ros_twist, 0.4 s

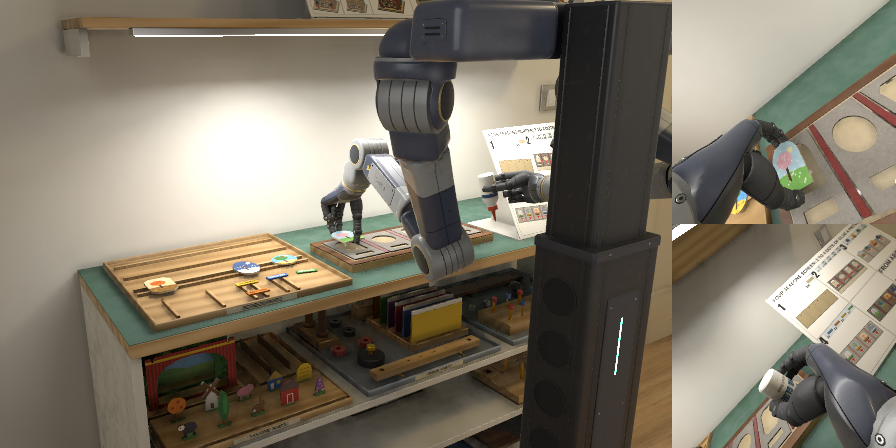R 363 -255 996, 75 63 -22, 64 -77 0, 33, tips 15 22 125, 24 70 125, 6 70 125, -10 42 57, -22 41 53. L 500 67 898, 0 0 -100, -100 1 0, 73, tips 15 -3 124, 24 -91 125, 6 -91 126, -10 -42 57, -22 -41 52. Base. Camera -711 851 1337, 82 -51 -28, -53 -85 -1

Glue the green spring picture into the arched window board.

right_twist: {linear: {x: 0.000, y: 0.000, z: 0.000}, angular: {x: 0.00, y: 0.00, z: 0.00}}
right_gripper: {position: 0.018}
right_thumb: {thumb_x: 0.000, thumb_y: 0.000, thumb_z: 0.000}
right_index: {index_x: 0.000, index_y: 0.000, index_z: 0.000}
right_middle: {middle_x: 0.000, middle_y: 0.000, middle_z: 0.000}
right_ring: {ring_x: 0.000, ring_y: 0.000, ring_z: 0.000}
right_little: {little_x: 0.000, little_y: 0.000, little_z: 0.000}
left_twist: {linear: {x: -0.001, y: -0.021, z: -0.013}, angular: {x: 0.00, y: 0.00, z: 0.00}}
left_gripper: {position: 0.059}
left_thumb: {thumb_x: -0.003, thumb_y: 0.001, thumb_z: -0.001}
left_index: {index_x: 0.000, index_y: 0.000, index_z: 0.000}
left_middle: {middle_x: 0.002, middle_y: -0.001, middle_z: -0.002}
left_ring: {ring_x: 0.000, ring_y: 0.000, ring_z: 0.000}
left_little: {little_x: 0.000, little_y: 0.000, little_z: 0.000}
cmd_vel: {linear: {x: 0.000, y: 0.000}, angular: {z: 0.000}}
